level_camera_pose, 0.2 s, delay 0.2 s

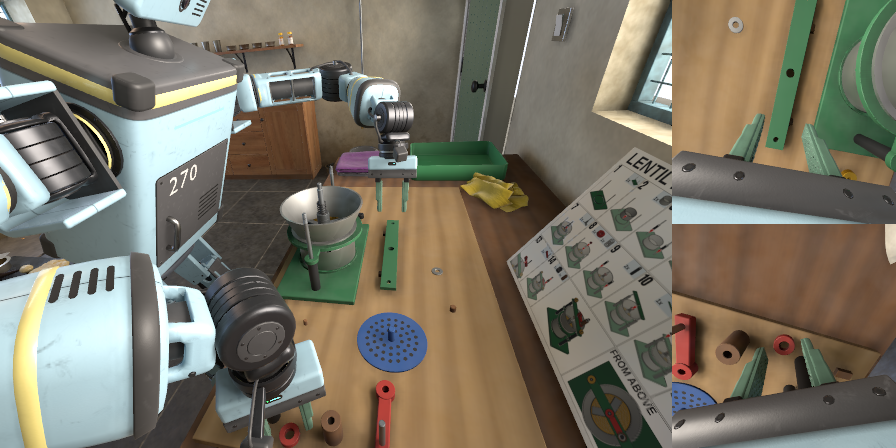R -101 421 194, 0 100 0, -95 0 -32, 43. L 107 363 655, -5 97 -26, -98 1 20, 48. Base. Camera 1265, -5 52 85, 100 9 0
R475605299500600500405500468043 L527591414495597474402501520048 B500500500

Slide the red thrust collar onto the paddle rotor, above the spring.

R475610299
